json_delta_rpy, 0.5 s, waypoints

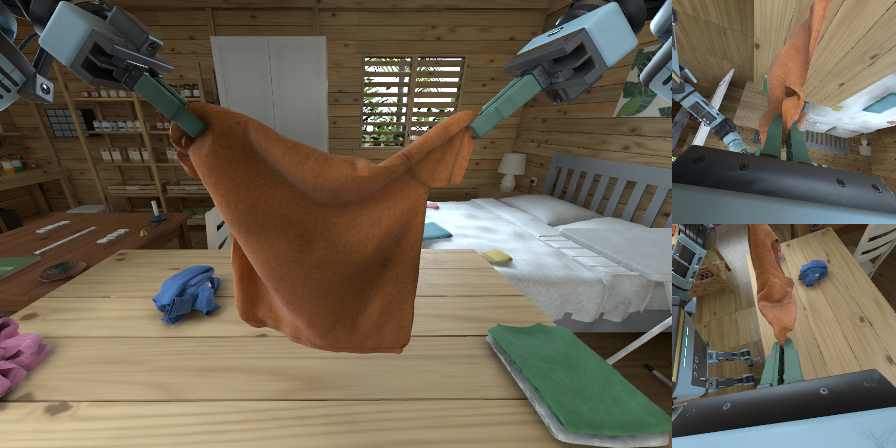R 553 -178 1315, 6 70 -71, 100 -8 0, 4. L 552 174 1315, 7 -70 -71, 100 9 0, 8. Base. Head 0 22. Camera 217 0 1319, 93 0 -38, 0 -100 0

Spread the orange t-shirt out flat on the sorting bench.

{"right": {"position": {"x": 1.0, "y": -17.7, "z": 3.8}, "rotation": {"roll": 0.0, "pitch": 0.0, "yaw": -0.1}, "grip": 0.00}, "left": {"position": {"x": -0.2, "y": 17.0, "z": 8.2}}, "base": {"forward": 0.1, "left": 0.1, "turn_left": 0.0}, "head": {"pan": 0.0, "tilt": 0.2}}
